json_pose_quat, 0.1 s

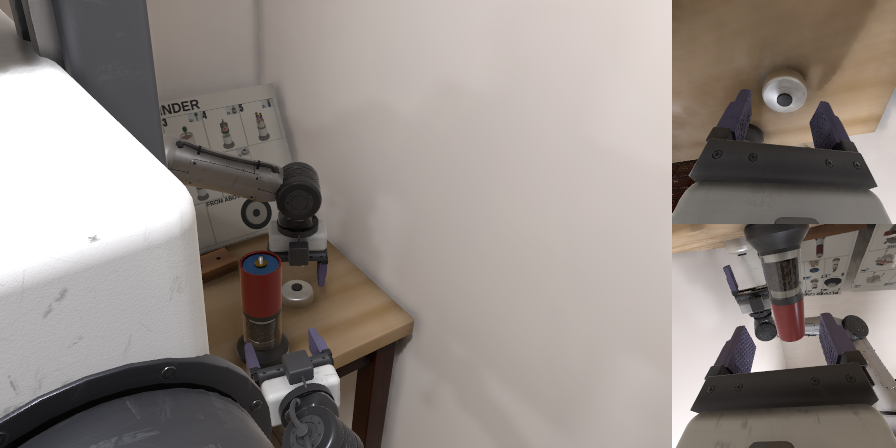R 341 201 103, 30 95 -8, -95 30 -3, 80. L 487 381 52, 0 -1 -100, 86 -51 0, 74. Base. Camera 29 -279 692, 53 65 -55, 79 -61 5
{"right": {"position": [0.341, 0.201, 0.103], "rotation": [0.553, -0.444, 0.586, 0.392], "gripper": 0.080}, "left": {"position": [0.487, 0.381, 0.052], "rotation": [0.001, 0.870, 0.493, -0.003], "gripper": 0.074}, "base": [0.000, 0.000, 0.000]}

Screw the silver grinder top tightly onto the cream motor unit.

{"right": {"position": [0.338, 0.203, 0.095], "rotation": [0.550, -0.428, 0.599, 0.394]}, "left": {"position": [0.487, 0.381, 0.049], "rotation": [0.001, 0.870, 0.493, -0.002]}}
